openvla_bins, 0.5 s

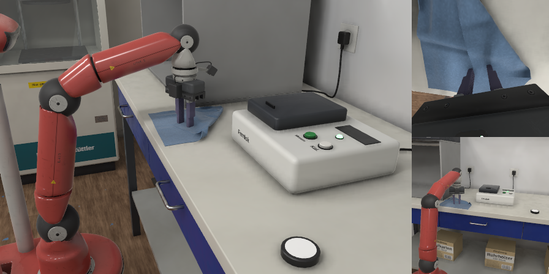R -57 -46 1105, -1 92 40, 71 29 -65, 29. Camera 1315, 0 -92 -40

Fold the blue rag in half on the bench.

131 130 125 129 128 128 33
